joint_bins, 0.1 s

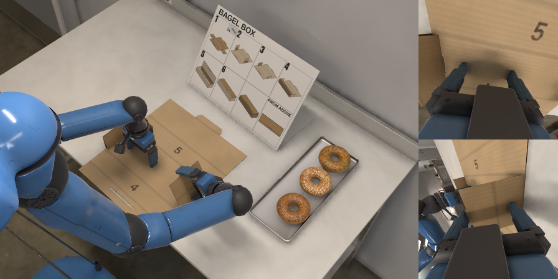R joints 18 12 65 52 -96 -21, 476 -164 79, 2 82 -57, -1 -57 -82, 93. L joints -22 14 67 0 -82 22, 483 52 15, 0 0 -100, -1 -100 0, 94. Torso joints 816. Base. Camera -57 -720 1356, 44 39 -81, 67 -74 0

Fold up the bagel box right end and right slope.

127 126 133 124 129 131 254 128 128 128 128 128 128 254 128 128 128 128
